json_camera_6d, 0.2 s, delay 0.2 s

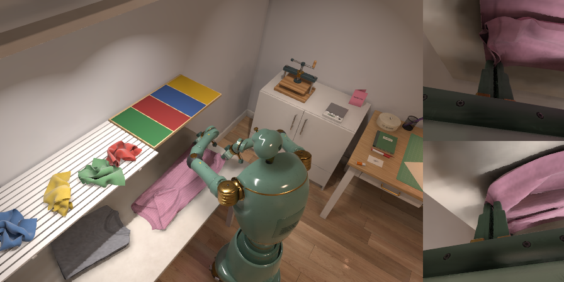R 79 104 1993, -49 36 79, -58 54 -61, 3. L -110 11 2068, -54 31 78, -58 54 -61, 3. Base. Camera 2302, 8 -71 -70
{"right": {"position": [0.079, 0.104, 1.993], "rotation": [0.648, 0.760, 0.054, -0.582, 0.539, -0.609], "gripper": 0.003}, "left": {"position": [-0.110, 0.011, 2.068], "rotation": [0.611, 0.783, 0.116, -0.578, 0.541, -0.610], "gripper": 0.003}, "base": [0.000, 0.000, 0.000]}

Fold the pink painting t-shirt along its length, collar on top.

{"right": {"position": [0.078, 0.102, 1.992], "rotation": [0.648, 0.760, 0.052, -0.583, 0.538, -0.608], "gripper": 0.005}, "left": {"position": [-0.109, 0.010, 2.066], "rotation": [0.611, 0.783, 0.115, -0.578, 0.541, -0.611], "gripper": 0.006}, "base": [0.000, 0.000, 0.000]}
